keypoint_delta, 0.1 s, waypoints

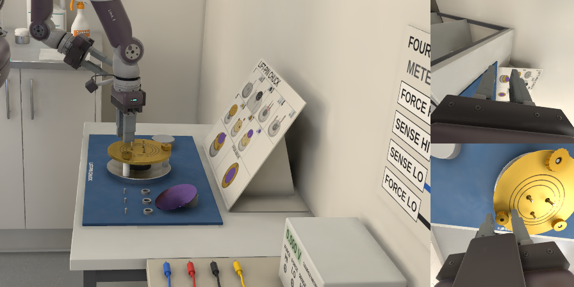R -187 556 1501, 0 100 1, 48 1 -88, 34. L -296 481 1873, 89 45 -8, 45 -89 -3, 30. Base. Camera 642, 3 35 94, 100 -8 0

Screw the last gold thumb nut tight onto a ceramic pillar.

R499500500487500489513500509 L499501500501498500501498500 B500500500
